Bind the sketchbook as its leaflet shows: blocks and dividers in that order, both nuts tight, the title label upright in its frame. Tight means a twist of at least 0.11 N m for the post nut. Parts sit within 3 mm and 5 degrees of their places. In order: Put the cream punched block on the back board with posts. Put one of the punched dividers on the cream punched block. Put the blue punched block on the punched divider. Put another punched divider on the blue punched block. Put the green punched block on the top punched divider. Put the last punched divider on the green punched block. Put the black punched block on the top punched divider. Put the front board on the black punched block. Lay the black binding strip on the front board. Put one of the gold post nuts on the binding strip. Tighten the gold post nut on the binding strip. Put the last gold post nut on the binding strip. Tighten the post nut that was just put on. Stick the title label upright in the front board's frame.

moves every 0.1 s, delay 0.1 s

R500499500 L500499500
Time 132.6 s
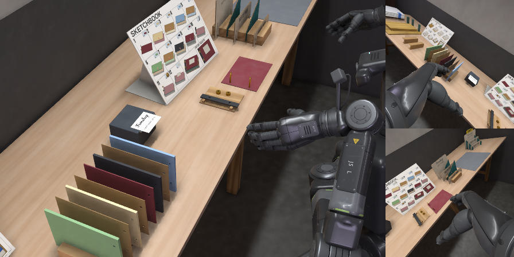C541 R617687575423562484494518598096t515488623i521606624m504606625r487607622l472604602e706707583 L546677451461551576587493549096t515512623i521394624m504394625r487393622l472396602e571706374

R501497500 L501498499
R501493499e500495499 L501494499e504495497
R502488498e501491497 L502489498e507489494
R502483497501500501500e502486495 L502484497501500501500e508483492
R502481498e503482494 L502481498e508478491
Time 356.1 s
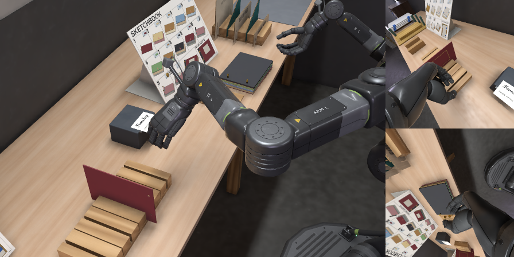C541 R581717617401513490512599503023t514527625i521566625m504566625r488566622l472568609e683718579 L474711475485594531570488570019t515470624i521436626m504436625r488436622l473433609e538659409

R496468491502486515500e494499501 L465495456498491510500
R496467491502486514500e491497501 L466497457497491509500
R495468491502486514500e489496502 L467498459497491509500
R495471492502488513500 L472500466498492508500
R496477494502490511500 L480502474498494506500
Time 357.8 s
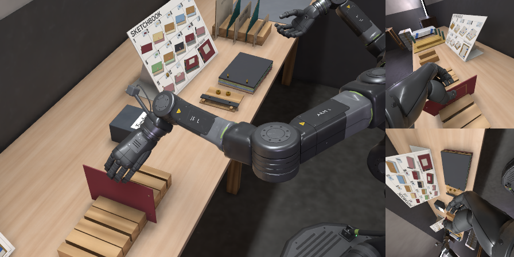C541 R577694610412480457476597506024t514528625i521566625m504566625r488567622l472569609e678715581 L448711445459589519553507584019t515470624i521436626m504436625r488436622l473433609e540658405

L500510498
L498521496
L498526497
L500523498t500497500i500504500m500502500r500503500l500503500
L501513499t500495500i500506500m500505500r500505500l500505500
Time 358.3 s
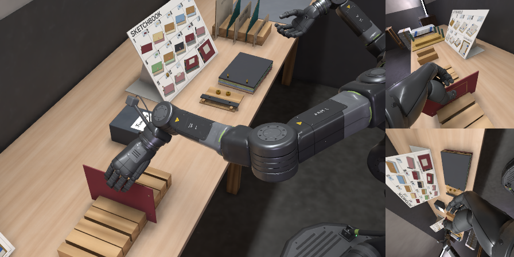C541 R577694610412480457476597506024t514528625i521566625m504566625r488567622l472569609e678715581 L447719444459589519554507584019t515470624i521437626m504436625r488436622l473433609e540660407

L500504498t500495500i500507500r500505500l500505500
Lt500495500i500507500m500505500r500506500l500505500
Lt500495500i500507500m500505500r500506500l500505500
Lt500495500i500506499m500505500r500506500l500505500
Lt500497500i500504499m500505500r500505500l500505500
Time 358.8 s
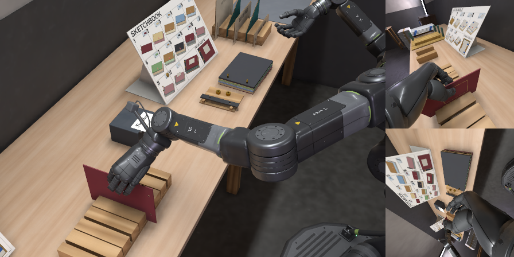C541 R577694610412480457476597506024t514528625i521566625m504566625r488567622l472569609e678715581 L447722444459589519553507584003t515463625i521446627m504444625r487445622l473442609e539660407

Lt500500499m500505500l500505500
Lt501487496i499509497m500502499r500505500l500507500
L502496500t502475490i498516494m500503497
L502484501t504467484i498520491m500505496
L504471503i499522490r501506497
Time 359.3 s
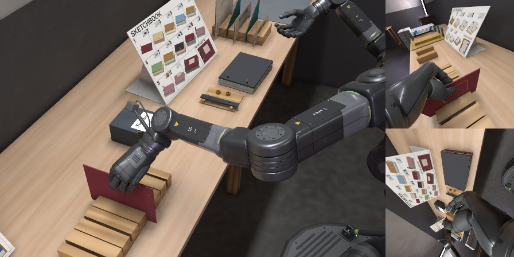C541 R577694610412480457476597506024t514528625i521566625m504566625r488567622l472569609e678715581 L447721444459589519553507584000t515460624i519447626m504448624r487451623l473450610e539660407

L510462511502502497500i500523490m501507497
L517461522504505494500t503470485
L524469534507507492500
L528480540508508491500
L530487543509508490500
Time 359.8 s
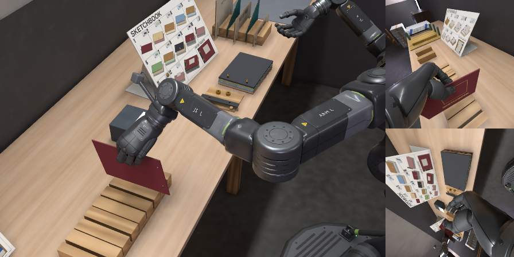C541 R577694610412480457476597506024t514528625i521566625m504566625r488567622l472569609e678715581 L455705455468590528559496580000t516460624i520447626m505449624r487452622l473451609e541658405

L530489544509508489500
L530489544508508489500
L530489544508508489500
Re501500500 L531490545509508489500e493498511
L531491544509509489500
